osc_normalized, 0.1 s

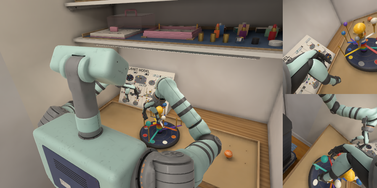R 380 17 216, -7 -16 -99, 14 98 -16, 64, tips 12 0 104, 20 77 106, 5 77 106. L 531 237 195, -9 -15 -98, -87 50 0, 32, tips 13 -9 105, 13 -69 105, 5 -36 63. Base. Camera -220 -345 737, 72 50 -48, 54 -84 -6

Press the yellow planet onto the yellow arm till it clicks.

[0.019, -0.122, 0.000, 0.014, -0.007, -0.094, -0.59, 0.000, 0.000, 0.000, 0.000, 0.000, 0.000, 0.000, 0.000, 0.000, 0.000, -0.003, 0.001, 0.000, 0.000, 0.000, 0.21, 0.000, 0.000, 0.000, 0.000, 0.000, 0.000, 0.000, 0.000, 0.000, 0.000, 0.000, 0.000]
